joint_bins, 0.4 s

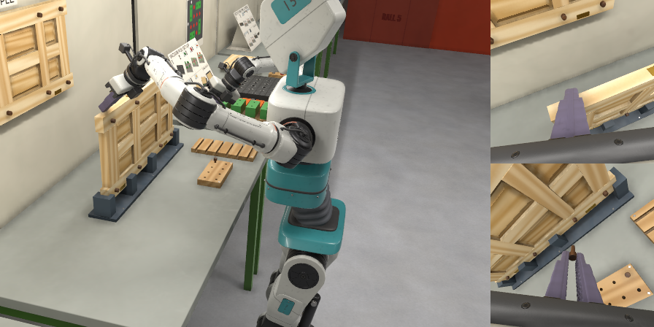R joints 97 72 -85 137 70 -73 -65, 459 -229 223, 60 15 -78, -54 -64 -54, 13. L joints 124 38 -106 91 88 -59 -137, 644 144 367, 69 -19 -70, -27 -96 0, 0. Torso joints 396. Base. Camera -90 1496 939, 18 -88 -45, -97 -23 6

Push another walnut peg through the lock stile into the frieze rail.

129 125 125 141 70 127 90 0 128 128 128 128 128 128 128 0 128 128 128 128
